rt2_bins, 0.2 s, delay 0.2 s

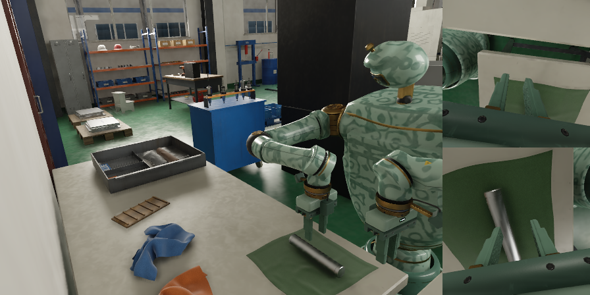R 444 -26 65, 0 0 -100, -100 0 0, 45. L 414 155 93, 0 1 -100, 100 -9 0, 24. Base. Camera 1004 447 570, -47 -82 -32, -85 52 -7

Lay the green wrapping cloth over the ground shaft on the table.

0 118 119 125 127 126 128 150 123 113 117 128 129 133 199 128 128 128
